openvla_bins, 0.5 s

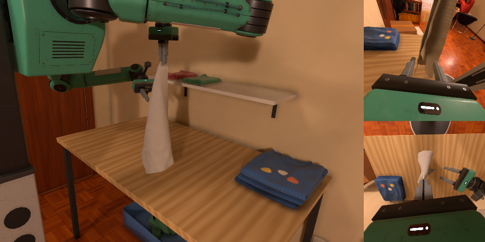R -73 -240 952, -3 95 32, -83 -20 53, 2. L -130 -104 1102, 47 66 -58, -84 13 -53, 48. Base. Camera 584, 4 -95 -32

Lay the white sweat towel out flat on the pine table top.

128 128 128 128 128 128 0 140 141 117 128 128 128 111 128 128 128
